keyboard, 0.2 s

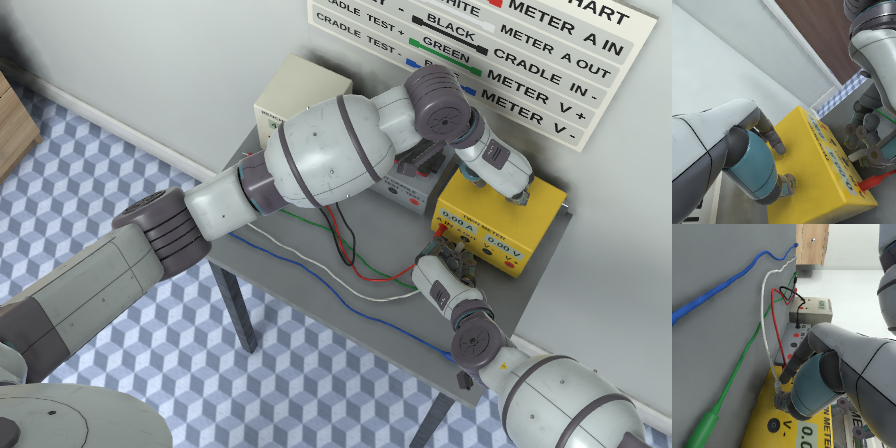R 213 1240 510, 42 54 73, -85 -5 53, 4, tips 21 41 153, 24 77 155, 9 54 87. L 268 1145 589, 14 96 23, -87 1 49, 19, tips 21 -32 152, 22 -88 154, 9 -54 91. Base. Camera 1290, 0 91 42, 100 0 0

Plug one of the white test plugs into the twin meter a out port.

R> f3 index 0 -1 0 middle 0 -1 1 L> z5
